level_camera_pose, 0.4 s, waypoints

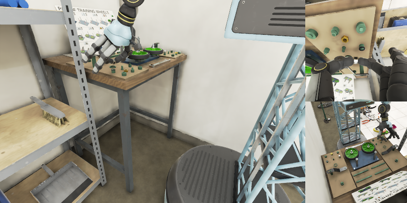R -164 162 636, -38 88 28, -65 -5 -75, 10, tips 0 -18 158, 30 101 173, 0 15 160, -30 110 168. Base. Camera 1012, 2 49 87, 100 -3 0
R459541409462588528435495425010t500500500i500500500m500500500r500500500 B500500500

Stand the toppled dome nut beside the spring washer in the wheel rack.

R456541408443575535445498416000t500502499i500499501m500496498r500493504
